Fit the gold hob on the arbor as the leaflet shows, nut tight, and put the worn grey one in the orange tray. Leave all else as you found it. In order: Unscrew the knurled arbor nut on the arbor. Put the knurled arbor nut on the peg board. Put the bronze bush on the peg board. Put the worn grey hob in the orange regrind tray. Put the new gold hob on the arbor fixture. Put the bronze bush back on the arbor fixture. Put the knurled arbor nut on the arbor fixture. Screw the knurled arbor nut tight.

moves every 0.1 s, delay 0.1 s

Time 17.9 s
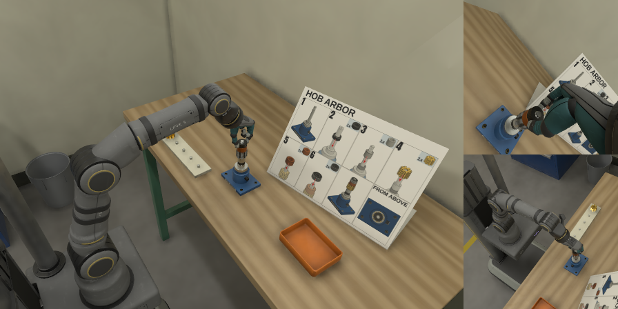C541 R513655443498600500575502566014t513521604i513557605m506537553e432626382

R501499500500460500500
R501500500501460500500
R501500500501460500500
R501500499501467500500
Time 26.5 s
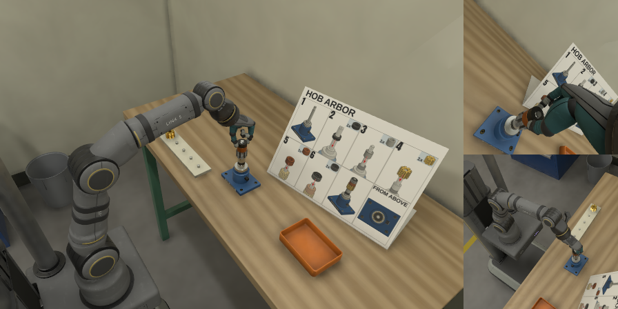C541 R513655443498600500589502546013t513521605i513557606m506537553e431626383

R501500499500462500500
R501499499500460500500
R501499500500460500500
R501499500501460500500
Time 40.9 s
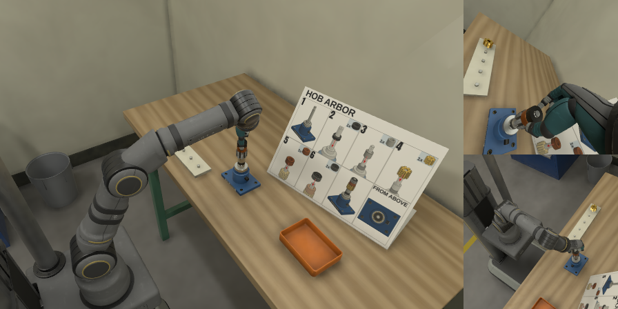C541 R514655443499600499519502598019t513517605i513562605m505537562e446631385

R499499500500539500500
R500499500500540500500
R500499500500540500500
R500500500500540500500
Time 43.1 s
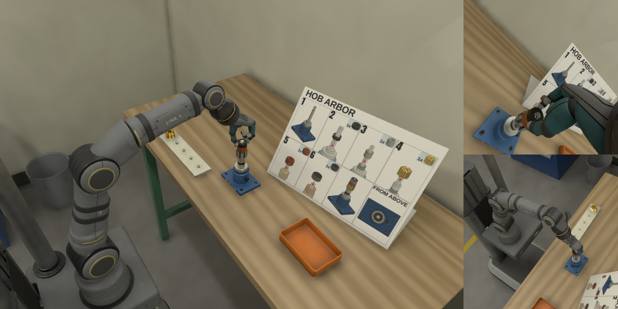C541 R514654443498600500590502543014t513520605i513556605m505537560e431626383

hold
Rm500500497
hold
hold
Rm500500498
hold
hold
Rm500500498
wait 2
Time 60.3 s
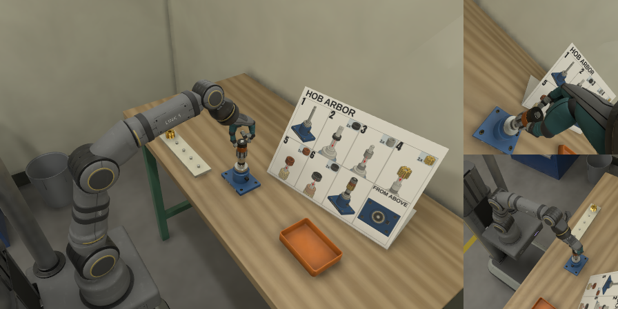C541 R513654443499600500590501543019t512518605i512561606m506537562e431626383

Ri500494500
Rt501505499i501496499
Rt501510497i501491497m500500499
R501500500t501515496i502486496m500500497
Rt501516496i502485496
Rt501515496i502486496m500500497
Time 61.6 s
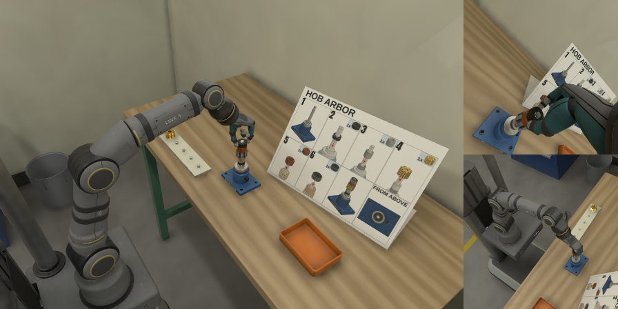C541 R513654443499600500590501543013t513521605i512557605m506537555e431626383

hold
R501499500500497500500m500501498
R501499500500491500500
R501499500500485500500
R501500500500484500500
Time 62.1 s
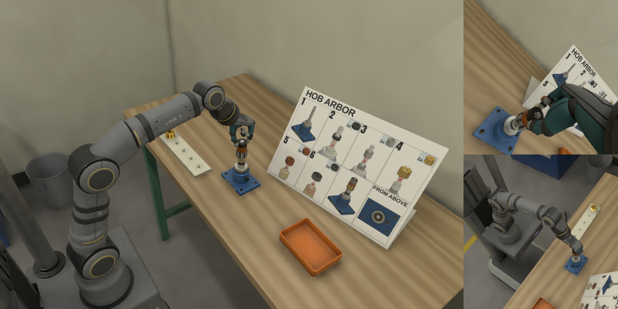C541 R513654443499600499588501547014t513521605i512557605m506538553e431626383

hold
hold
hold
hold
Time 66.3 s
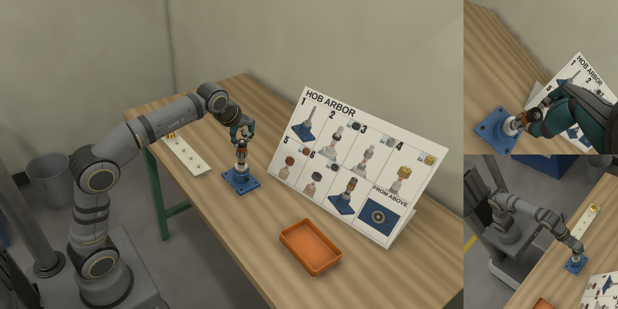C541 R514654443499600499582501557019t513517605i512561605m506537558e431626382

Rm499500503
Rt499505499i500497500
Rt499506499i500495500
Rt500506500
Rt500500499i500495500
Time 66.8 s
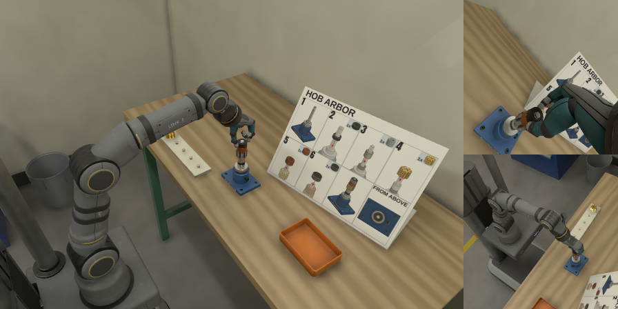C541 R514654443499600499582501557016t513519605i512560605m505536562e431626382

Rt500502500i500498500
Rt500506499i501494499m500500499
Rt501511498i502491498m500500497
hold
Rt501511497i501490497m500500497
Rm500500497
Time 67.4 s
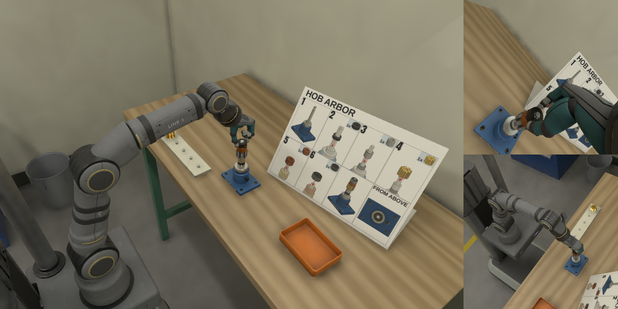C541 R514654443499600499582501557014t513520605i513557605m505537559e431626382

hold
Rm500500497
hold
hold
Rm500500498
hold
hold
Rm500501499
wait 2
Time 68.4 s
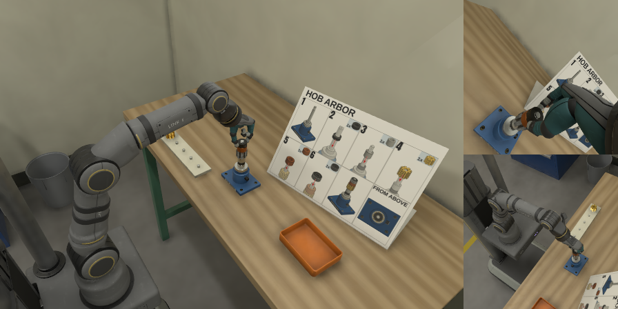C541 R514654443499600499582501557014t513520604i513557605m505537553e431626382

R500499499500499500500
R500500499500493500500
R501500499500487500500
R501499500500482500500
R501499500500480500500
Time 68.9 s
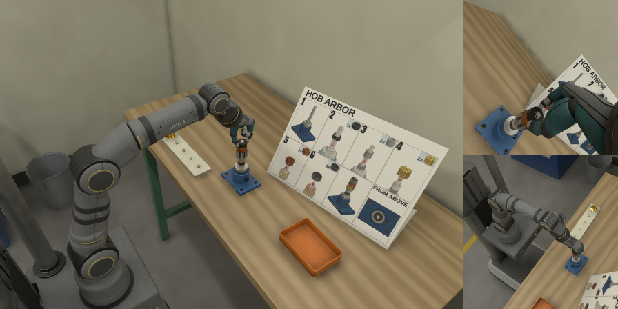C541 R514654443499600499576501564014t514520604i512557605m505538553e431626382

R501499500500480500500
R501500500500480500500
R501500500500480501500
R501500500500480501500
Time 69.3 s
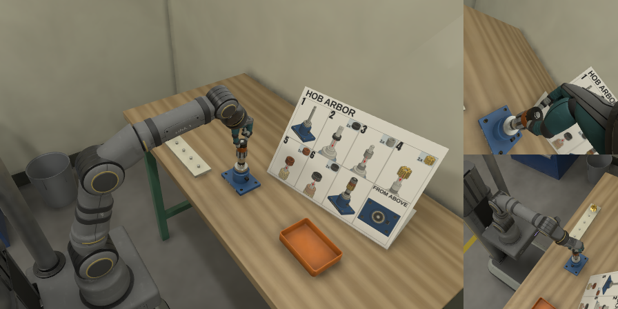C541 R514654444500600499560501580014t514520604i512557605m505538553e434626382

R501499499500480501500
R500499499500480500500t499511498
R500500499500480500500
R501500500500480500500
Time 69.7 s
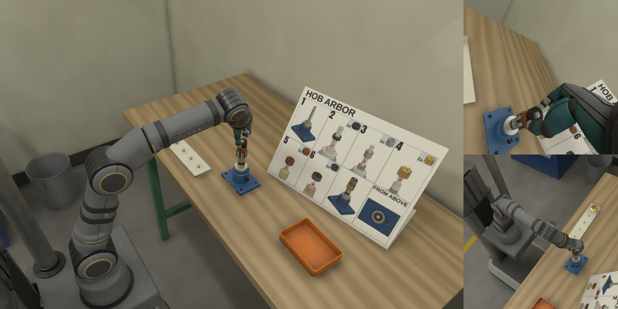C541 R513654444499600498539502592014t514520604i512557605m505538553e438628383

R501500500500480500500
R501500500500480501500
R501500500500482501500
R501500499500488501500
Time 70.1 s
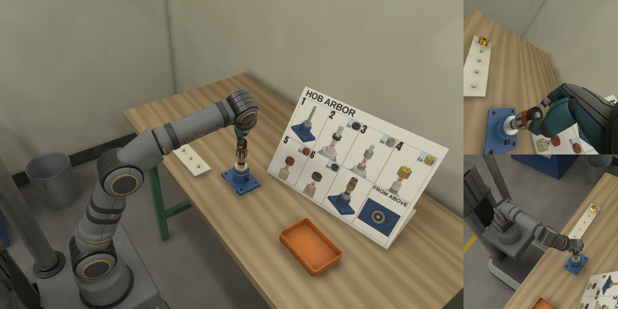C541 R513654444500600498517502599014t514520604i512557605m505538553e444630385

R501500499500494500500
Rt498510498
hold
hold
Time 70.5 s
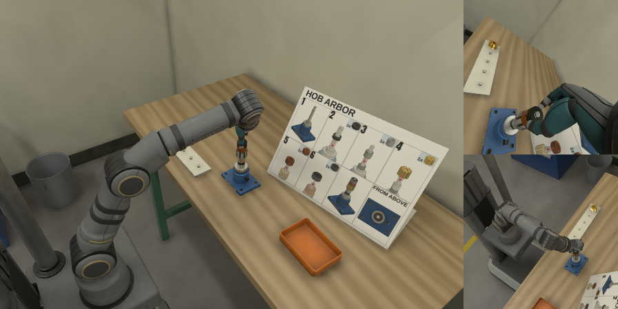C541 R513654444500600498509502600014t514520604i512557605m505538553e447632385

Rt498507499i501493499
Rt499502500i500498500
Rt500499500i500501500
Rt500498500i500501500
Rt500498500i500502500
R500500500t500497500i500502500
Rt500497500i500503500
Rm500499502
Rt499498500m500500505
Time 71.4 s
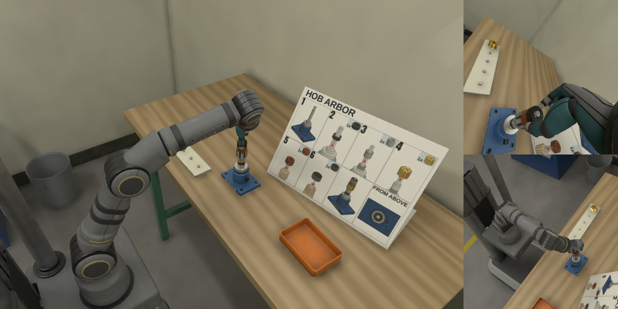C541 R514654443500600498509502600020t514517605i512561605m505538553e447632385

Rt499499500m500499506
Ri500501500m500499506
Rm500500504
Rm500500502
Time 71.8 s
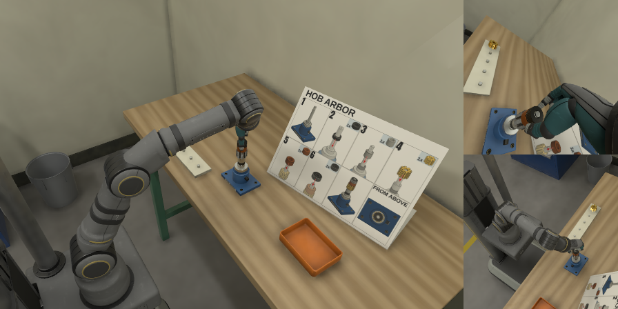C541 R513654444500600498509502600021t513515605i512563605m505536559e447632385

Rm500500502
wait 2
R501499500500503500500m500501501
R501499500500514500500
R500500500500526500500
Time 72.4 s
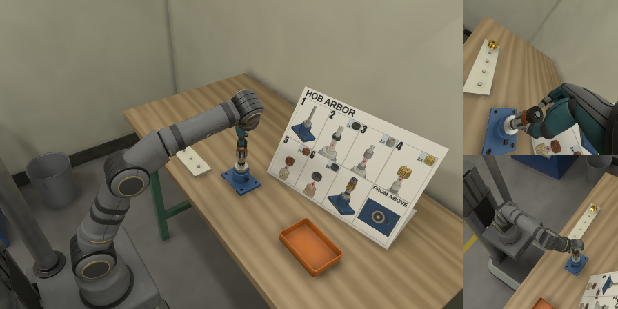C541 R514654444500600498511502599022t513515605i512563605m505536562e447632385

R500500500500536500500
R500500499500539499500
R501499500500540499500
R501499499500540499500
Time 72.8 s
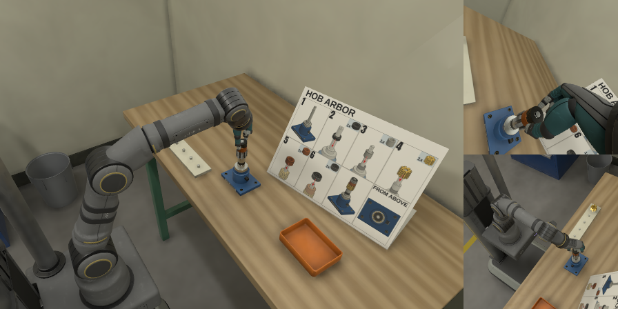C541 R514655443499600498548502588022t513515605i512564605m505537563e438628384

R500499500501540499500
R500499500501539499500
R500499500501536499500
R501500500500525500500
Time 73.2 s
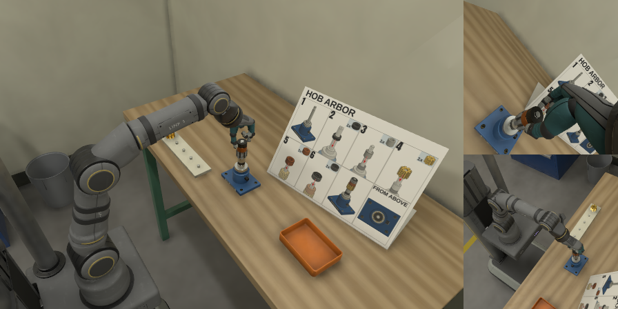C541 R514654443499600499582501557022t513515605i512564605m505537563e431626382

R501499500500514500500
hold
hold
hold
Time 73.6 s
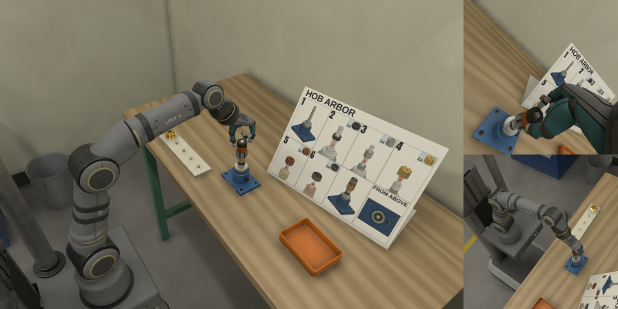C541 R514654443499600500591501542022t513515605i512564605m505537563e431626383

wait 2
Rt500504500i501496500
R501500499t500506500i501494500
hold
Rt500503500i500495500
Rt499500500i500495500
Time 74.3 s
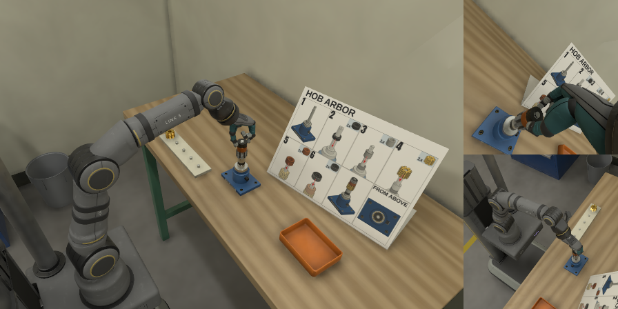C541 R514654443499600500591501542016t513519605i513558606m505537563e431626383

R501500500t500504499i500497499
Rt500509498i500494498m500500498
Rt500512497i501491497m500500497
hold
Rm500500497
Rm500500497
hold
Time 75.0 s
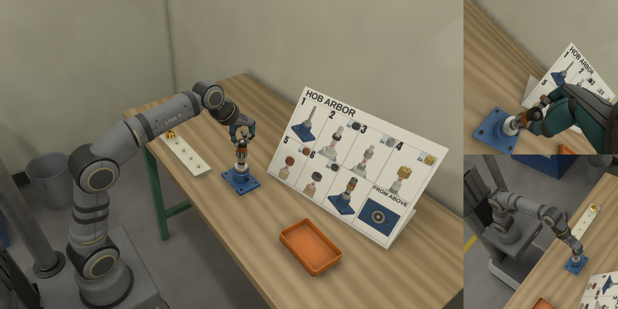C541 R514654443499600500591501542014t513520604i513557605m505537559e431626383

Rm500500497
hold
hold
Rm500500498
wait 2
R501500500500497500500m500501498
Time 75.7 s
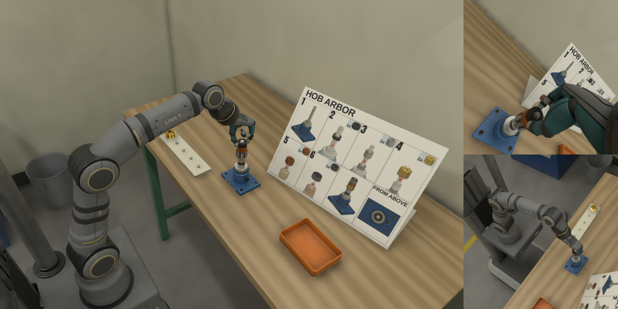C541 R514654443499600500591501542014t513520604i513557605m505537554e431626383

R501500500500486500500
R500500499500473500500
R500500499500464500500
R501500499500461500500
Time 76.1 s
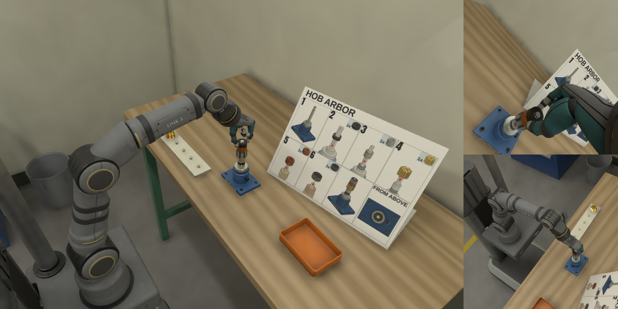C541 R514654443499600499582501558015t513520604i513557605m505538553e431626382

R501500500500460501500
R501500500500460501500
R501499500500460501500
R501500500500460501500
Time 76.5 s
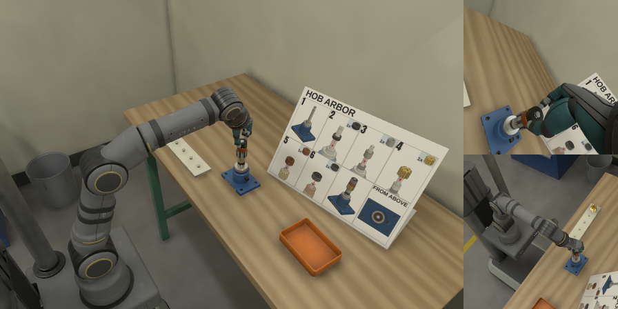C541 R514654443499600498547502588015t513520604i513557605m505538553e436627383

R501500500500462500500
R501500499500474500500
R501500499500486500500
R501500499500496501500
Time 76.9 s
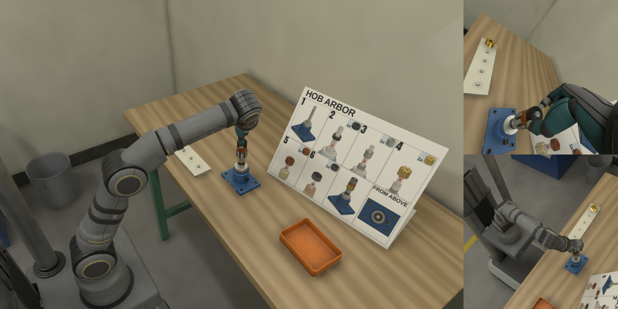C541 R514654444500600498511502599015t514520604i513557605m505538553e446631385

hold
hold
R501500500500500500500
R501499500
hold
R500498500
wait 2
R501500500
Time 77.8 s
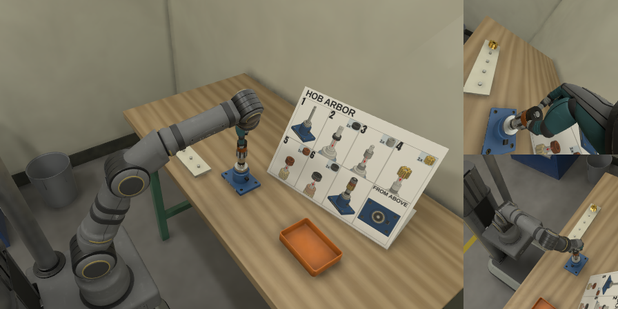C541 R514654444500600498509502600015t514520604i513557605m505538553e447632386

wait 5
Rt498510498i502490498
hold
hold
Rt500511498i500491498
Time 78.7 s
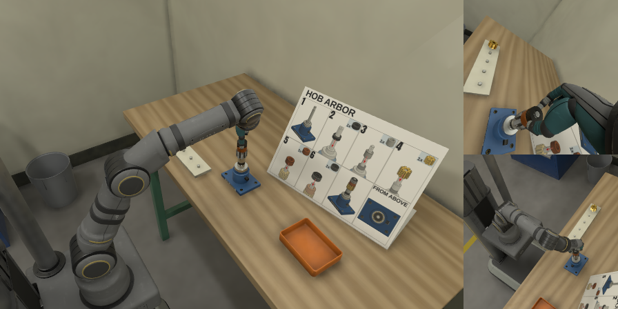C541 R514654444500600498509502600015t513520604i514557605m505538553e447632386

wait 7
Rt500507499i501494499
Rt500502500i500498500
Rt500499500i500501500
Rt500499500i500501500
Rt500498500i500502500
Rt500498500i500502500
Rt500496500i500504500
Rm500499502
Rt499498500m500499505
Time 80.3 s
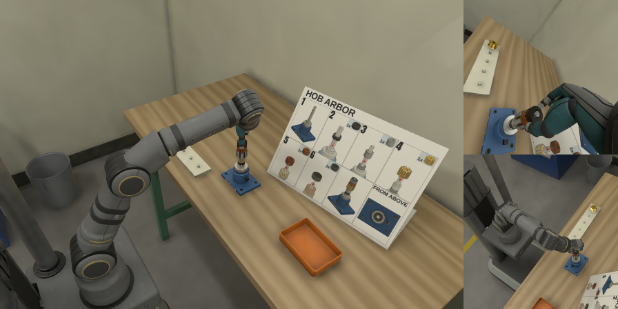C541 R514654444500600498509502600020t514517605i513561605m505538553e447632386

Rm500498506
Rm500499506
Rm500500505
hold
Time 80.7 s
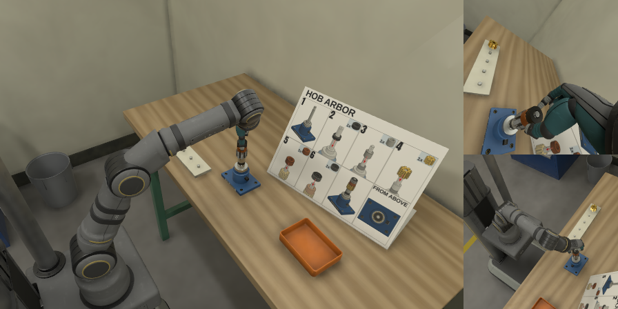C541 R514654444500600498509502600022t513515605i513563605m505536559e447632386

hold
R500500500500503500500t500501500
R500500500500514500500m500500501
R500500500500527500500
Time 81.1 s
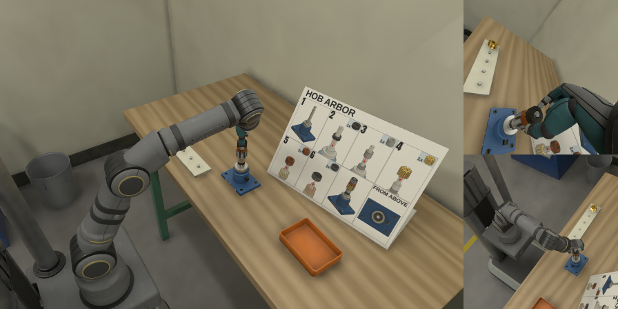C541 R514654444500600498510502599022t513515605i513563605m505536562e447632386

R499499499500536500500
R499499499500539499500
R500499499500539499500
R500499500500539499500
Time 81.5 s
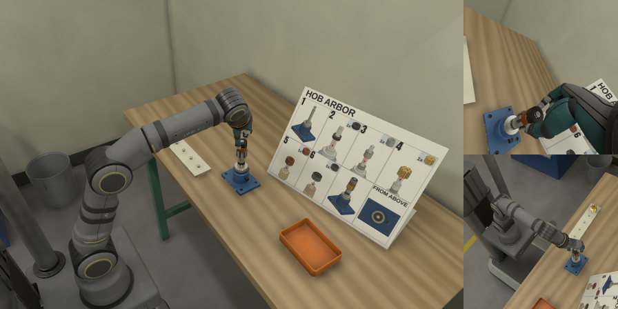C541 R513654443499600498548502588022t513515605i513563605m505536562e438628383

R501500500501540499500
R500500500501540499500
R501499500501537499500
R501499500500526500500
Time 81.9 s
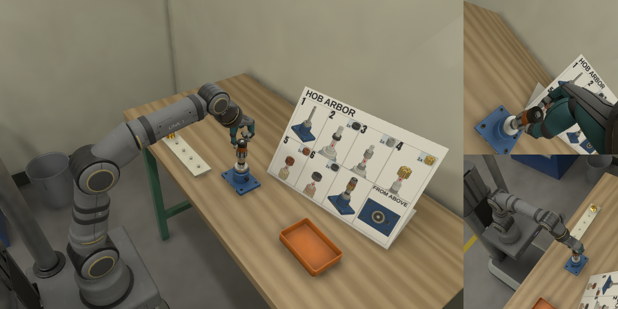C541 R513655443499600499582501557022t513515605i513563605m505536562e431626382

hold
hold
hold
hold
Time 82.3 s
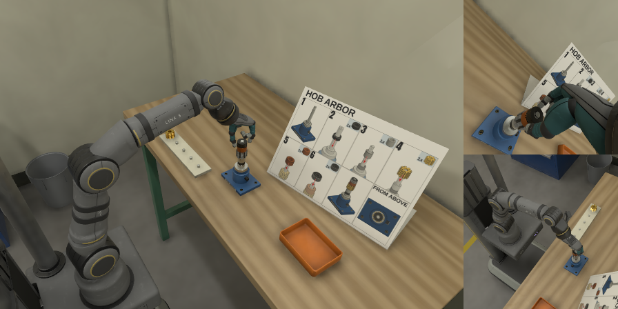C541 R514654443499600499591501542022t513515605i513563605m505536562e431626383

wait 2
Rt500505500i500496500
Rt500506500i500494500
Rt500506500
Rt500501500i500494500
Rt500503499i500498499
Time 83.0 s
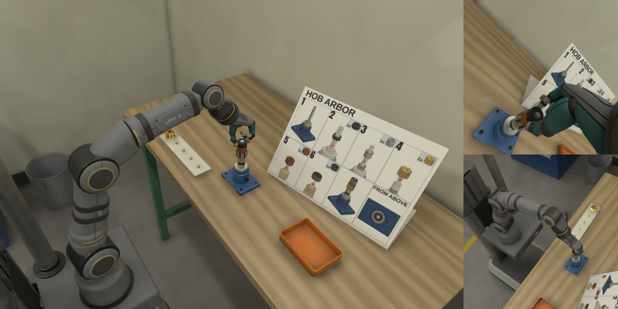C541 R514654443499600499591501542016t513519605i513559606m505536562e431626383

Rt500507498i501494498m500500499
Rt500512497i501490497m500500497
hold
Rm500500497
Rm500500497
hold
Rm500500497
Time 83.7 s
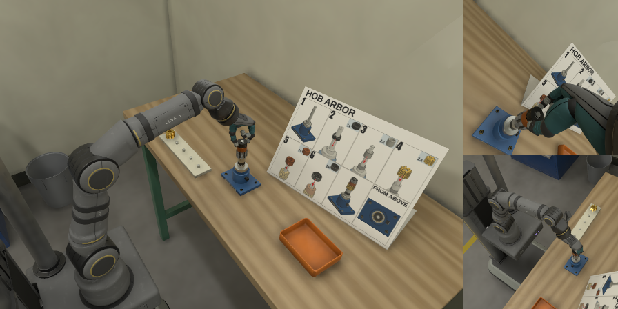C541 R514654443499600499591501542014t513520605i512557605m505536558e431626383

hold
hold
Rm500500498
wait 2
R501499500500497500500m500501498
R501499500500486500500
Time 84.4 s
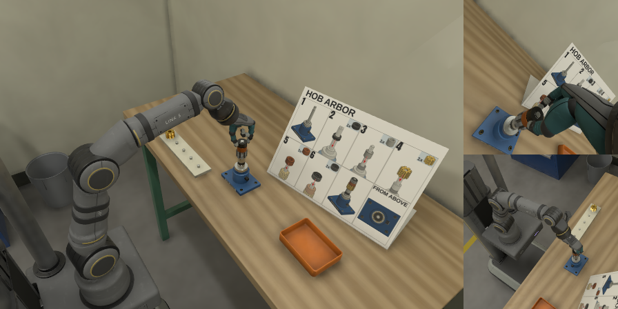C541 R514654443499600499591501542014t513520605i512557605m505537554e431626383

R501499499500473500500
R501500499500464500500
R501499499500461500500
R501499499500460500500
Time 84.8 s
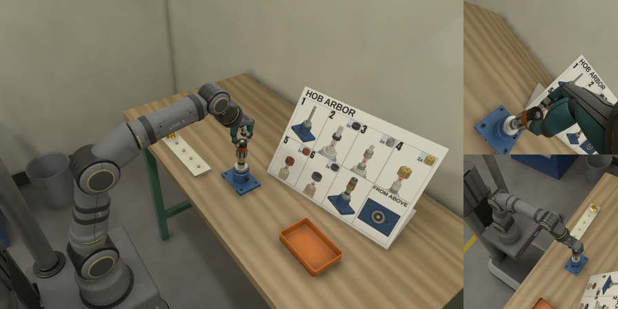C541 R514654443500600499574501567014t513520605i512557605m505537553e431626382

R501500499500460501500
R501500500500460501500
R501500500500460501500
R501499500500463501500
